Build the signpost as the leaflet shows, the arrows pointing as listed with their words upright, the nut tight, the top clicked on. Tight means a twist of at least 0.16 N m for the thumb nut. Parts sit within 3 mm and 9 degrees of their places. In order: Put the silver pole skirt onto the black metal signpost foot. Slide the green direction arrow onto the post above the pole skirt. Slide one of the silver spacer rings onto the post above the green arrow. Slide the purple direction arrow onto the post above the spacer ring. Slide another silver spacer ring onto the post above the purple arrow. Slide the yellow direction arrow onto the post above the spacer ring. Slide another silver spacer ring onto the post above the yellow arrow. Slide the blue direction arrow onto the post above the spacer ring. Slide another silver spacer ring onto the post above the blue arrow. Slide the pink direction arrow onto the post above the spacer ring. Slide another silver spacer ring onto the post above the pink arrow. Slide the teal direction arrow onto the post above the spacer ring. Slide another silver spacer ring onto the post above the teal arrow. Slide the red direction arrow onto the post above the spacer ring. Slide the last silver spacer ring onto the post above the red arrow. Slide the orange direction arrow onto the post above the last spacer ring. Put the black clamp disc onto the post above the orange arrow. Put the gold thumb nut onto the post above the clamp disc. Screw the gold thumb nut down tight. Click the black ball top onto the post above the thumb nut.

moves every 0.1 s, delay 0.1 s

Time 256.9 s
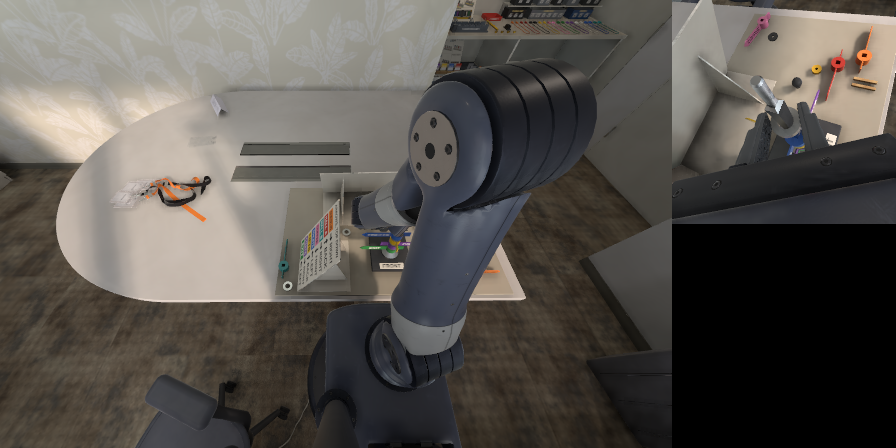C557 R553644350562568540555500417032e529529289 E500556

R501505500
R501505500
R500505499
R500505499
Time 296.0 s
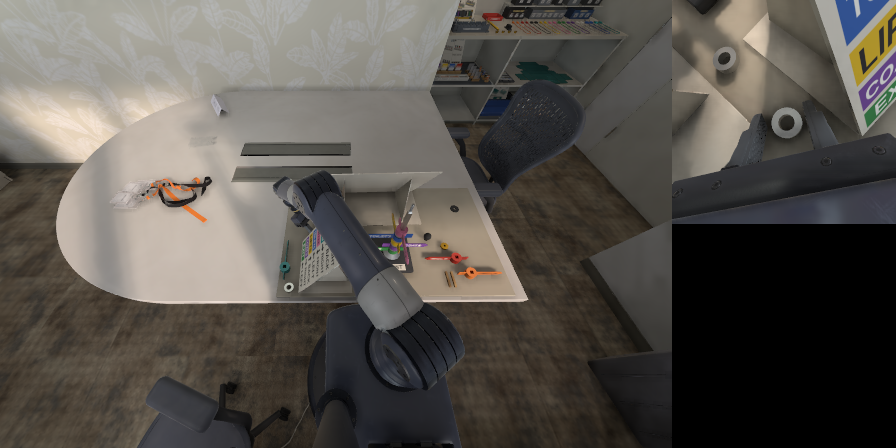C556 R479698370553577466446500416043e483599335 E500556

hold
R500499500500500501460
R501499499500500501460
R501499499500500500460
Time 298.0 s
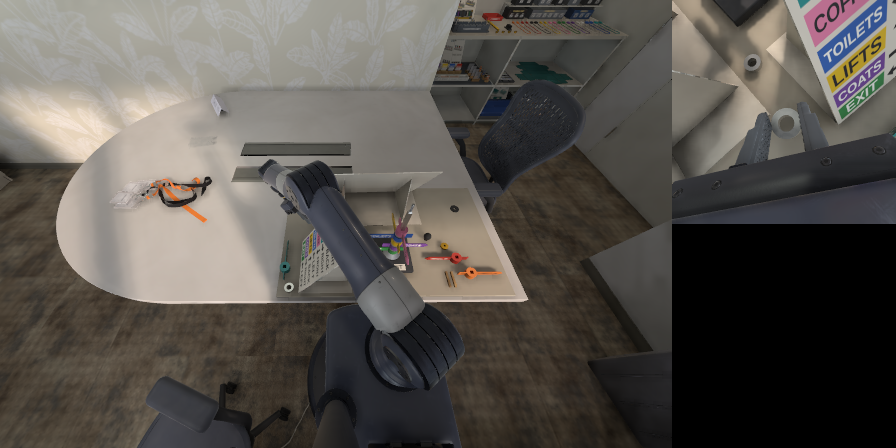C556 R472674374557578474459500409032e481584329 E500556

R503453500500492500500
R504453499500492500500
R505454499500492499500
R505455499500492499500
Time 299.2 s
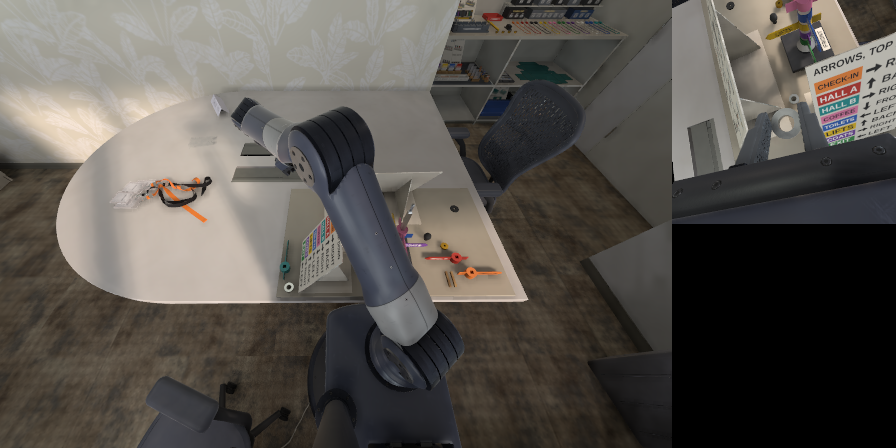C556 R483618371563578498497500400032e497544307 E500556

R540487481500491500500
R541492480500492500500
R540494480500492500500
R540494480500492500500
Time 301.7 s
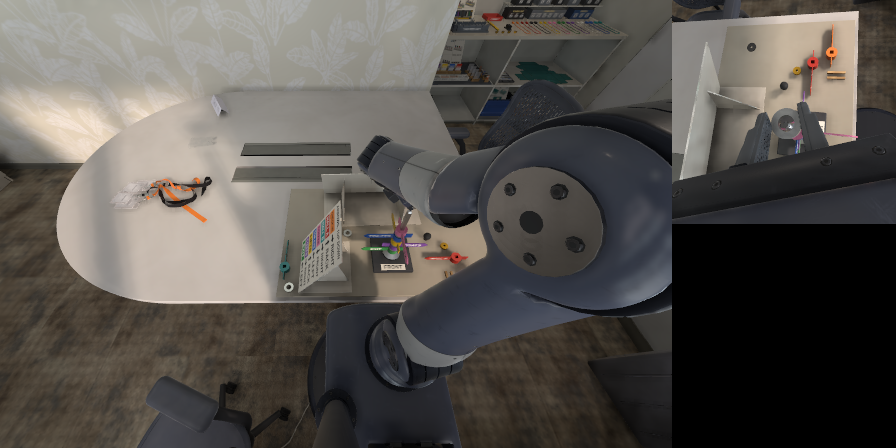C556 R550617346559578521533500406032e530523267 E500556

R500506500
R500505500
R500504500
R501503500501501500500
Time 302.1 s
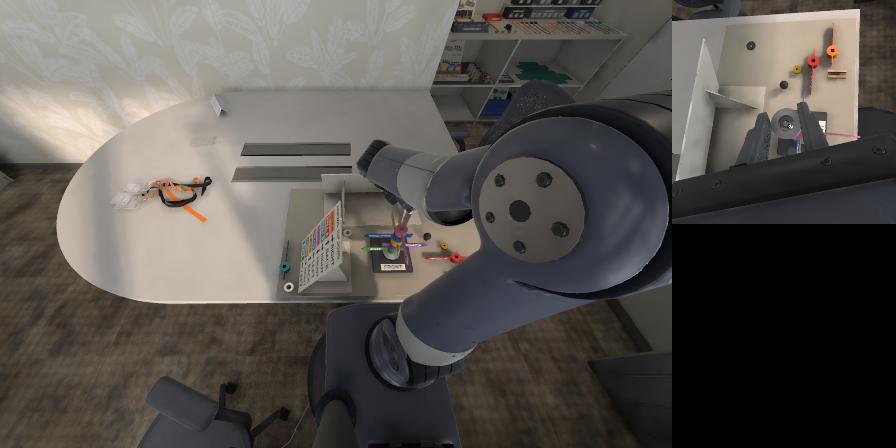C556 R550620346559578521533500406032e530523269 E500556

hold
R501500499500500500500
hold
hold
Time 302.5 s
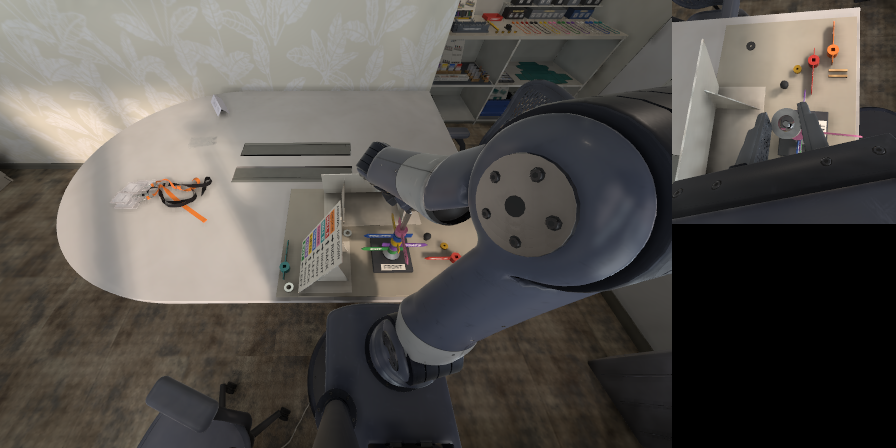C556 R550620346560578521533500405032e530523269 E500556

R500500500
R500502500
R500504500
R500505500
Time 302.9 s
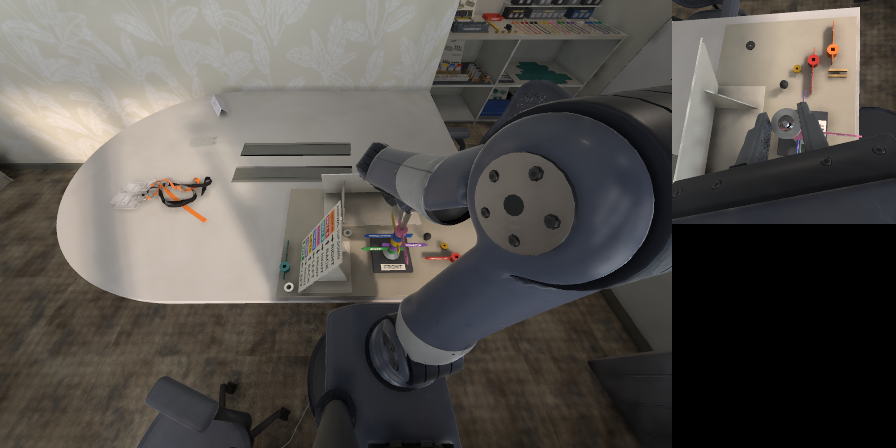C556 R550621346560578521533500405032e529523270 E500556

R500505500
R501505500
R501505500
R500506500
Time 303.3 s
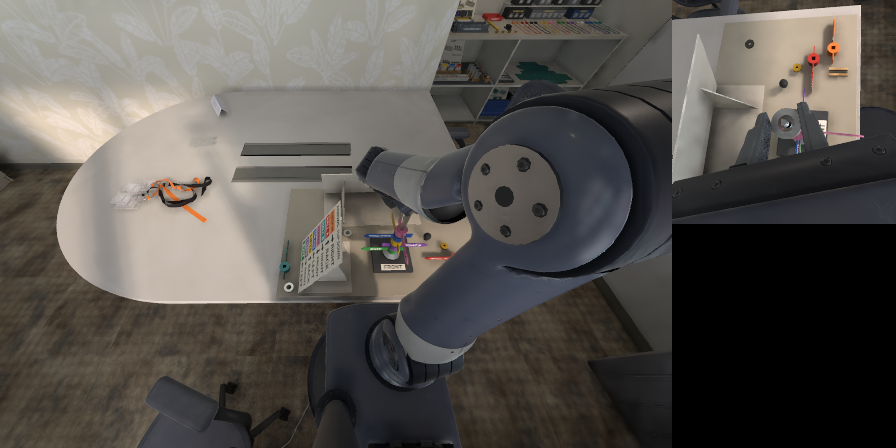C556 R550624346560578521533500405032e529523272 E500556

R500506500
R501505500
R501505499
R501505499
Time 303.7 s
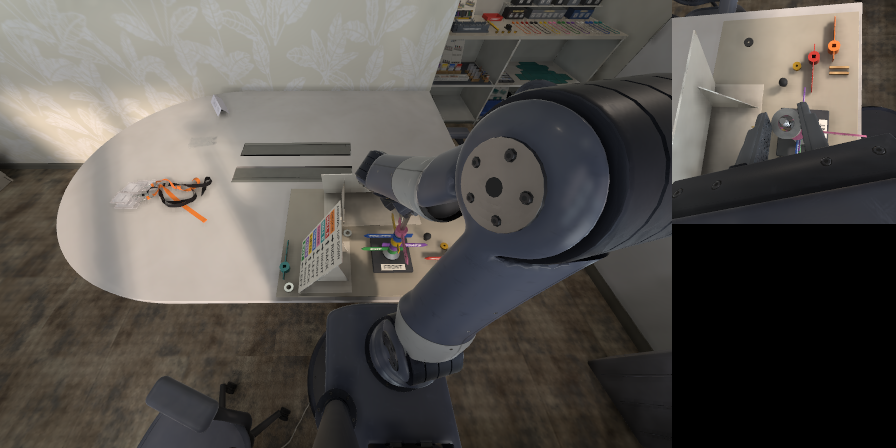C556 R550626346560578521532500405032e529524274 E500556

R500506500
R500506500
R501505500
R501505500
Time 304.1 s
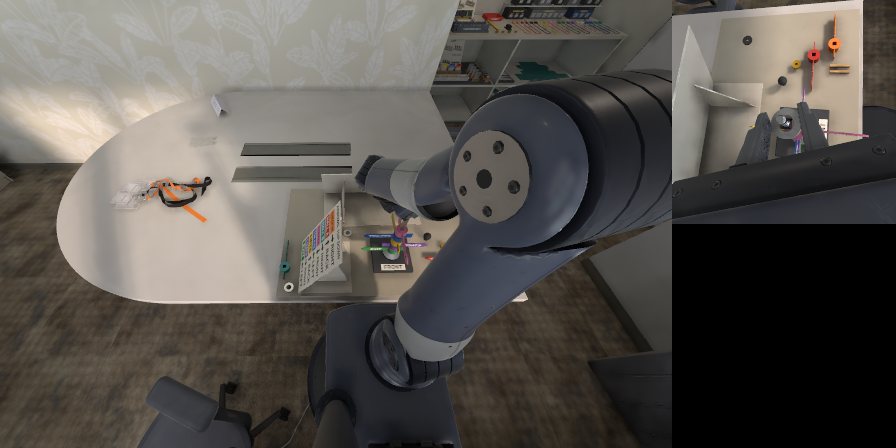C556 R550629346560577521533500405032e528524276 E500556

R500505500
R500506500
R501505499
R501505499
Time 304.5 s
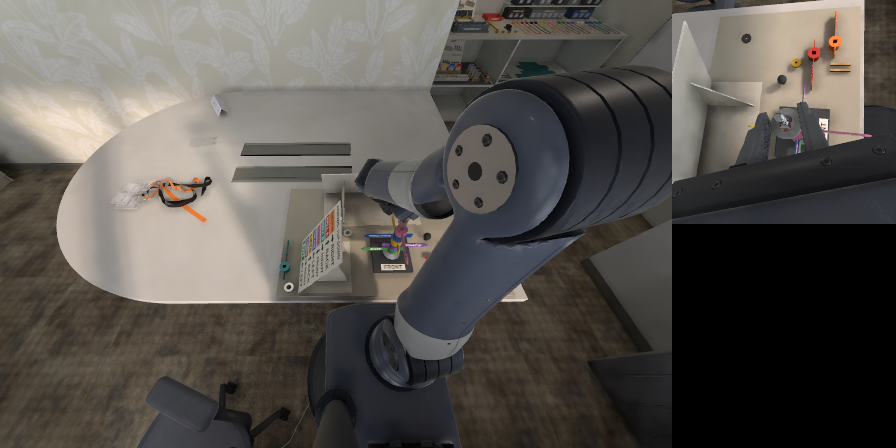C556 R550631346560578521533500405032e528524278 E500556

R501505500
R500506500
R500506499
R501506499
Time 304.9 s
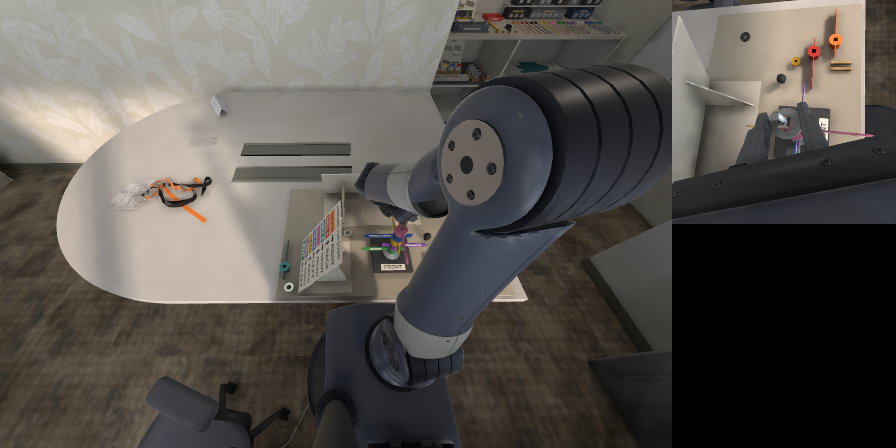C556 R550634346560578521533500405032e527525280 E500556

R501505500
R501505500
R500505500
R500505500
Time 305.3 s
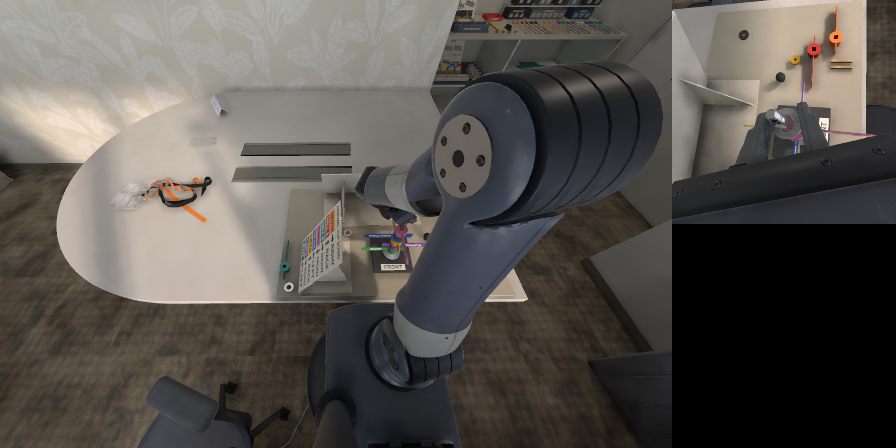C556 R550636346560578521533500405032e527525282 E500556

R501505500
R501505499
R501505499
R501506500
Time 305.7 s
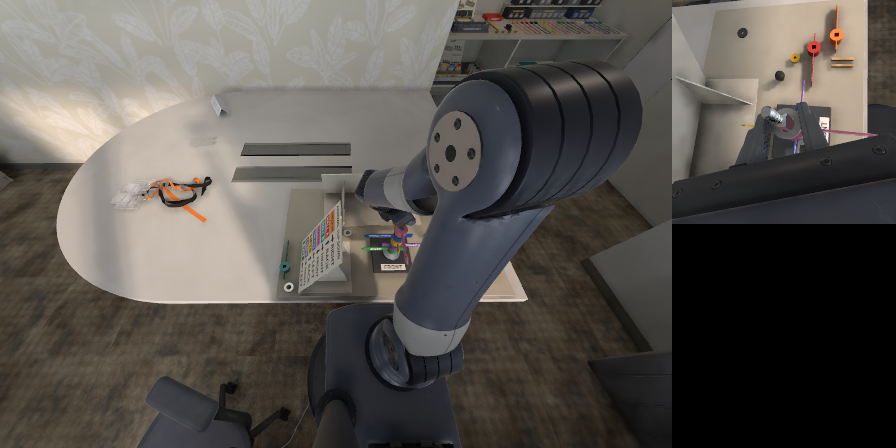C556 R550639346560578521533500405032e526526284 E500556

R500506500
R500505500
R501505499
R501506499
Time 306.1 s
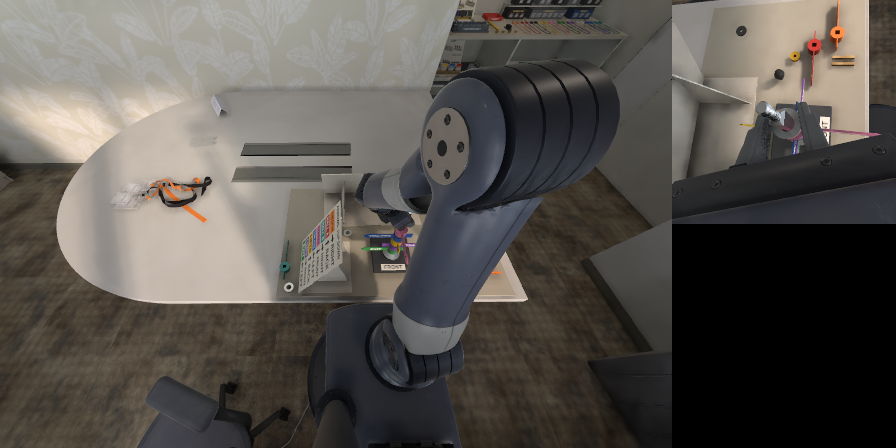C556 R550641346560578521533500405032e526527287 E500556

R501506499
R500505500
R500505500
R500505500
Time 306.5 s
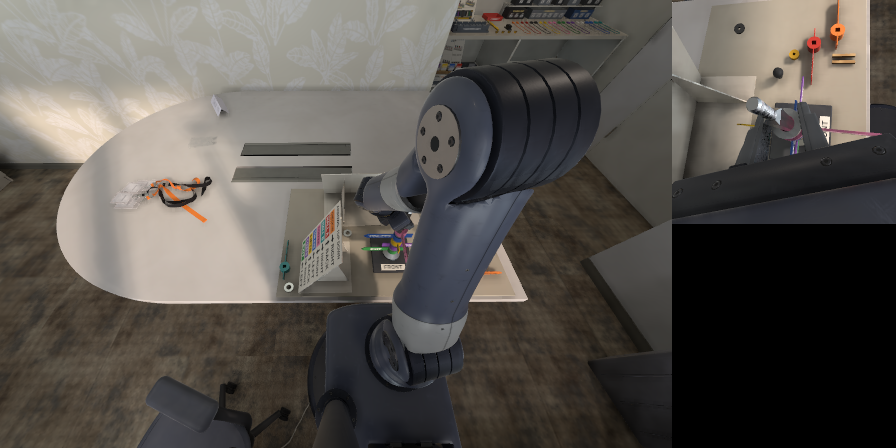C556 R550644346560578521533500405032e525527289 E500556

R501505499
R501505499
R500505500
R500505500
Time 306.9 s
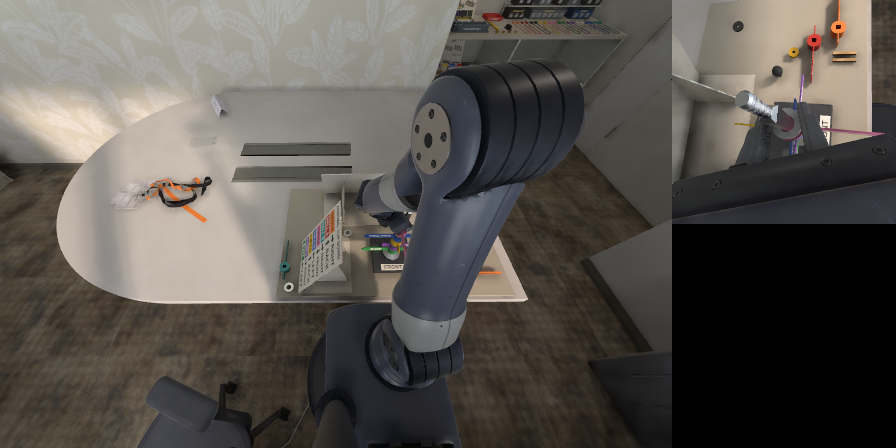C556 R550646346560578521533500405032e525528291 E500556

R500505500
R501506499
R501506499
R501505500
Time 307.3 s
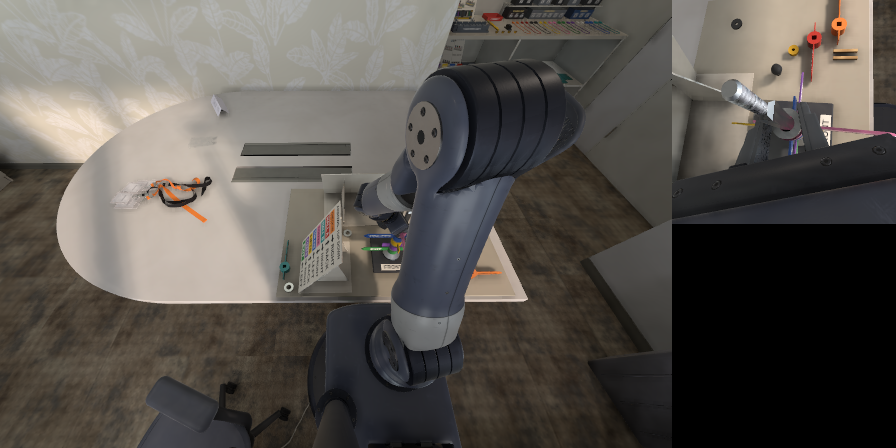C556 R550649346560578521533500405032e524529294 E500556

R500504500
hold
R500501499
hold
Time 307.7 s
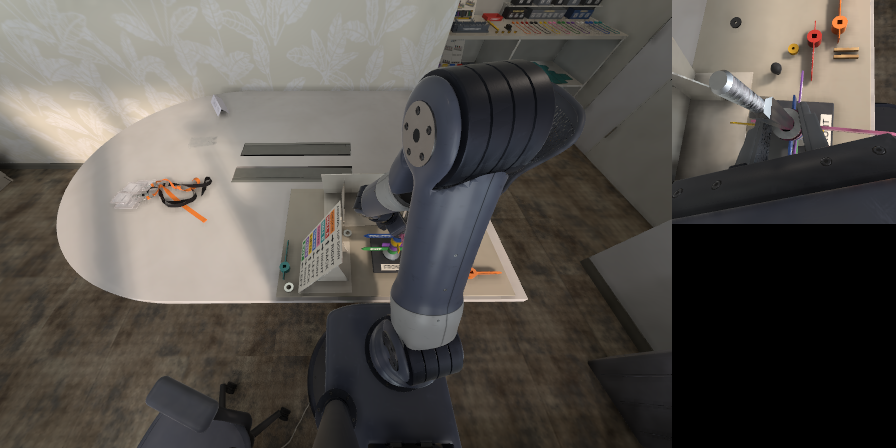C556 R550650346560577521533500405032e524530295 E500556

hold
R501500500
hold
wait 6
R501500500500500500515
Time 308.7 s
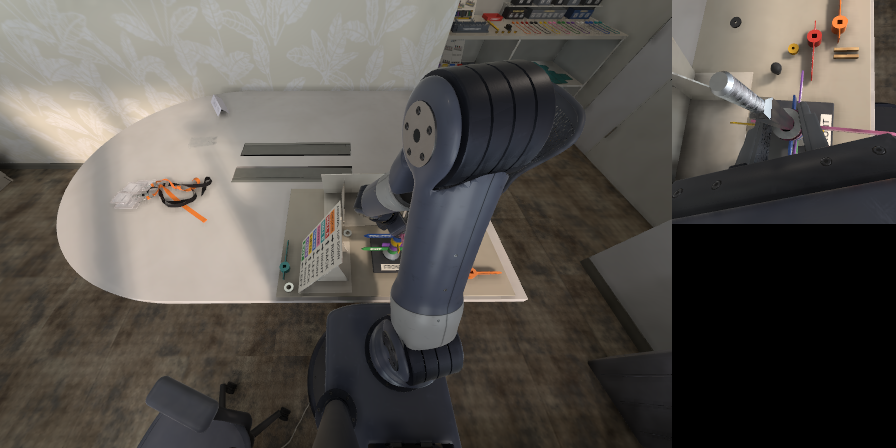C556 R550650346560578521533500405032e524530295 E500556

hold
hold
hold
R500499499
